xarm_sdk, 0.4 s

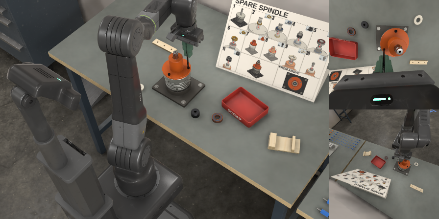R 491 88 198, -1 0 -100, -11 99 0, 4. Base. Camera -405 -671 1349, 43 45 -78, 64 -77 -9
arm.set_servo_cartesian([491.4, 88.3, 197.9, -179.9, -0.3, -174.0])
arm.set_gripper_position(34)
base.move(0.0, 0.0, 0.0)

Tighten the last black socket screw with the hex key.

arm.set_servo_cartesian([489.4, 84.6, 193.6, -179.9, -0.4, -226.8])
arm.set_gripper_position(0)
base.move(-0.1, 0.0, 0.0)
